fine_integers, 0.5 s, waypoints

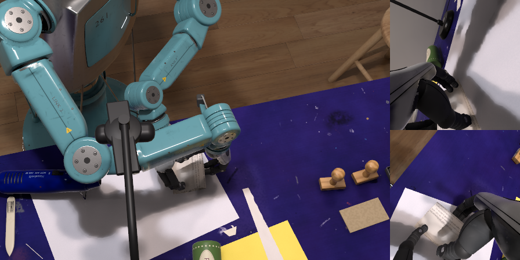R 493 -166 805, -51 -35 -79, 65 44 -62, 66, tips 15 7 124, 21 89 125, 4 87 125. L 457 -192 765, 37 21 -90, -59 80 -6, 60, tips 13 -10 124, 21 -85 125, 4 -84 125. Camera 720 -727 2065, -19 45 -88, 87 50 7
49309,-16607,80511,-12724,-23899,8287,6595,1537,699,12417,2113,8922,12474,396,8664,12540,45710,-19207,76547,-8579,25638,1132,5970,1291,-981,12401,2150,-8464,12544,414,-8437,12519

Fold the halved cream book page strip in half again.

50298,-15962,83427,-13082,-24547,7290,6548,1542,638,12407,2121,8690,12556,401,8717,12524,45723,-19046,75960,-8630,25643,1056,6256,2311,-691,12429,2170,-8485,12548,413,-8458,12495
